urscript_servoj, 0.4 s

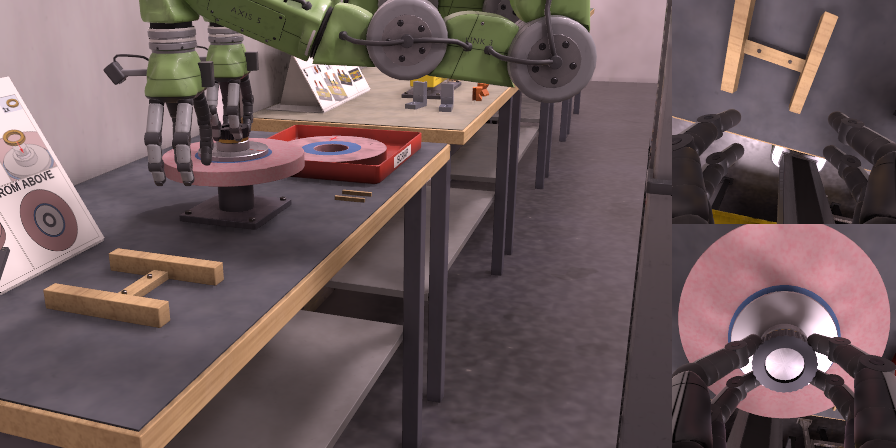R joints -20 36 47 22 131 132 -132, 621 2 154, 0 0 -100, 23 -97 0, 40, tips 19 -27 146, 18 29 146, -18 29 146, -18 -27 146. L joints 17 -5 91 27 118 150 -152, 514 327 180, 0 0 -100, 29 -96 0, 80, tips 18 48 147, 18 -48 147, -18 -48 147, -18 48 147. Torso joints 750. Base. Camera -48 1185 439, 35 -88 -33, -93 -37 -2
servoj([-0.3541, 0.6234, 0.8157, 0.3917, 2.2919, 2.3106, -2.2998]) # right
rq_move(174) # right
set_thumb([0.019, -0.027, 0.146]) # right
set_index([0.018, 0.029, 0.146]) # right
set_middle([-0.018, 0.029, 0.146]) # right
set_ring([-0.018, -0.027, 0.146]) # right
servoj([0.2905, -0.0847, 1.5933, 0.4747, 2.0632, 2.6205, -2.6470]) # left
rq_move(94) # left
set_thumb([0.018, 0.048, 0.147]) # left
set_index([0.018, -0.048, 0.147]) # left
set_middle([-0.018, -0.048, 0.147]) # left
set_ring([-0.018, 0.048, 0.147]) # left
set_torso([0.750])
set_base([0.000, 0.000, 0.0000])

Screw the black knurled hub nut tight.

servoj([-0.3550, 0.6293, 0.7578, 0.4651, 2.2610, 2.3512, -1.9409]) # right
rq_move(204) # right
set_thumb([0.019, 0.003, 0.133]) # right
set_index([0.018, -0.014, 0.125]) # right
set_middle([-0.018, -0.013, 0.126]) # right
set_ring([-0.018, 0.013, 0.127]) # right
servoj([0.2901, -0.0835, 1.5922, 0.4745, 2.0632, 2.6202, -2.6464]) # left
set_index([0.018, -0.047, 0.147]) # left
set_ring([-0.018, 0.047, 0.147]) # left
set_base([0.000, 0.000, 0.0001])
